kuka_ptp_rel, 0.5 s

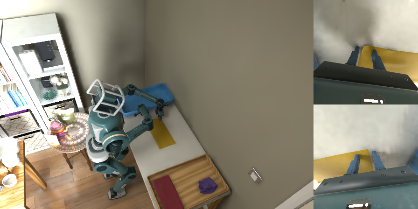R joints 83 -20 -113 65 -103 72 -90, 422 159 776, 25 -6 -97, -1 100 -7, 38. L joints 74 27 -91 68 -97 75 43, 552 159 774, 0 -6 -100, 2 -100 6, 37. Torso joints 355. Base. Camera -38 -1085 2451, 27 62 -73, 93 -36 4

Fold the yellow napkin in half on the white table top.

R: PTP_REL {A1 0.21, A2 0.24, A3 -0.24, A4 0.39, A5 0.41, A6 1.02, A7 0.06}
R: GRIP(23.0)
L: PTP_REL {A1 -0.39, A2 0.02, A3 0.65, A4 -0.14, A5 0.70, A6 -0.74, A7 -0.81}
L: GRIP(23.3)
